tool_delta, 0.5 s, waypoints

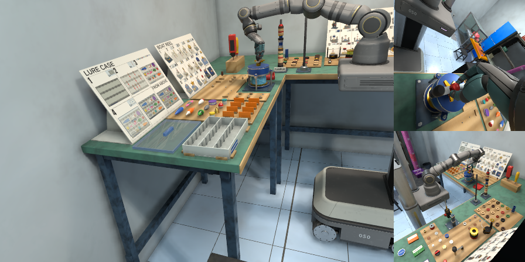R 279 271 1398, 0 100 0, 33 0 -94, 7, tips 13 25 104, 14 53 105, 6 36 60. Base. Camera 1223, -5 42 91, 99 11 0

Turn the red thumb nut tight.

R500500500499500591493t501508498i500493499m500500496 B500500500
